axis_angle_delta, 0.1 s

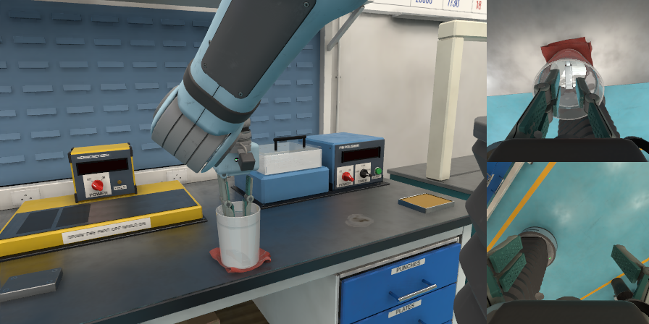R 521 -387 262, 0 0 -100, 0 -100 0, 120. L 375 474 101, 0 1 -100, 64 -77 0, 23. Camera -171 233 339, 90 37 -21, 37 -93 -4

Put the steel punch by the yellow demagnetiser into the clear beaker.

right position: 0.0 0.0 0.0
left position: 0.1 0.0 2.9; rotation: -0.82 0.57 -0.07 0.4
